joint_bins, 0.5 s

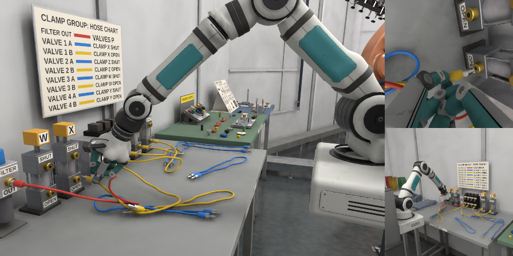R joints -19 36 96 -14 15 92, 726 210 77, 52 11 -85, 44 -88 16, 13, tips 0 -12 148, -20 7 93, 16 21 146, -5 2 149, 12 4 124. Torso joints 670. Base. Camera 159 806 393, 40 -89 -22, -91 -41 1

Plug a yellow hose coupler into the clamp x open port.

136 137 112 164 147 85 15 128 128 128 128 128 128 128 128 128 128 128 128 128 128 128 128 128 128 128
